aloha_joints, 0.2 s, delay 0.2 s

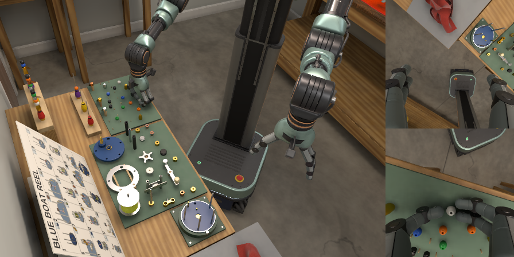R joints -10 18 90 18 -80 -72, 358 -347 -1, 0 0 -100, 32 95 0, 17, tips 0 -18 130, 12 16 130, -12 17 131. L joints 55 0 57 0 -111 90, 657 237 311, 0 0 -100, 0 -100 0, 126, tips 0 75 145, 12 -74 147, -12 -74 147. Torso joints 880. Base. Camera 1242 185 1007, -63 -21 -75, -39 92 7
[0.954, -0.001, 0.989, -0.002, -1.942, 1.570, 1.00, 0.000, 0.075, 0.145, 0.012, -0.074, 0.147, -0.012, -0.074, 0.147, -0.167, 0.317, 1.569, 0.316, -1.399, -1.250, 0.14, 0.000, -0.018, 0.130, 0.012, 0.016, 0.130, -0.012, 0.017, 0.131, 0.880, 0.000, 0.000, 0.000]

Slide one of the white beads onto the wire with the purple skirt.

[0.955, -0.001, 0.987, -0.002, -1.941, 1.570, 1.00, 0.000, 0.075, 0.145, 0.012, -0.074, 0.147, -0.012, -0.074, 0.147, -0.166, 0.315, 1.566, 0.315, -1.395, -1.251, 0.06, 0.000, -0.012, 0.130, 0.012, 0.011, 0.130, -0.012, 0.011, 0.131, 0.880, 0.000, 0.000, 0.000]
